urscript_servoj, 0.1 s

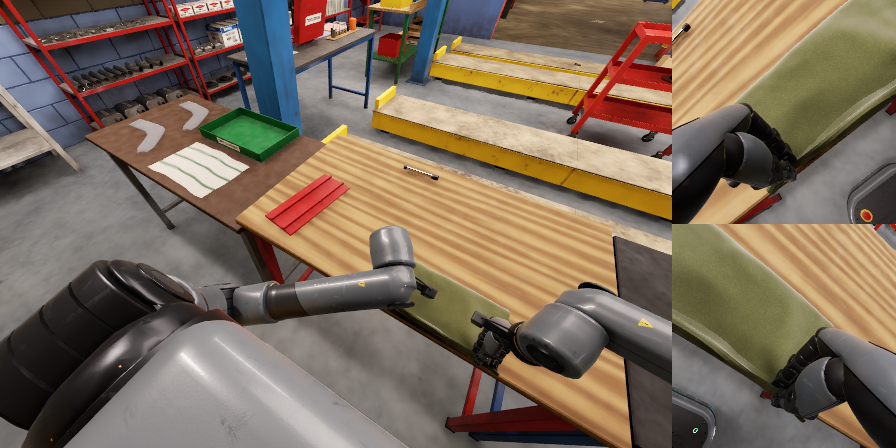R joints 59 74 -80 122 -121 65 -105, 384 -155 42, -37 4 -93, 92 -8 -38, 0, tips 16 38 124, 24 52 125, 6 50 125, -13 47 121. L joints 11 26 -46 125 16 -102 52, 400 66 44, -38 3 -93, -92 9 38, 0, tips 16 -40 125, 24 -55 126, 6 -51 125, -14 -43 56. Torso joints 750. Base. Camera 116 40 621, 55 34 -76, 52 -85 0
servoj([1.0315, 1.2898, -1.4037, 2.1359, -2.1065, 1.1280, -1.8387]) # right
rq_move(255) # right
set_thumb([0.016, 0.038, 0.124]) # right
set_index([0.024, 0.052, 0.125]) # right
set_middle([0.006, 0.050, 0.125]) # right
set_ring([-0.013, 0.047, 0.121]) # right
servoj([0.2007, 0.4618, -0.7974, 2.1838, 0.2832, -1.7721, 0.9003]) # left
rq_move(255) # left
set_thumb([0.016, -0.040, 0.125]) # left
set_index([0.024, -0.055, 0.126]) # left
set_middle([0.006, -0.051, 0.125]) # left
set_ring([-0.014, -0.043, 0.056]) # left
set_torso([0.750])
set_base([0.000, 0.000, 0.0000])

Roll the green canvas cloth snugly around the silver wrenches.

servoj([1.0289, 1.2886, -1.4051, 2.1385, -2.1109, 1.1282, -1.8349]) # right
set_thumb([0.019, 0.064, 0.113]) # right
set_index([0.023, 0.036, 0.119]) # right
set_middle([0.006, 0.042, 0.121]) # right
set_ring([-0.013, 0.048, 0.121]) # right
servoj([0.2013, 0.4678, -0.8006, 2.1844, 0.2866, -1.7680, 0.9045]) # left
set_thumb([0.020, -0.069, 0.113]) # left
set_index([0.023, -0.040, 0.120]) # left
set_middle([0.006, -0.039, 0.119]) # left
set_ring([-0.013, -0.043, 0.056]) # left
set_base([0.000, 0.000, 0.0002])
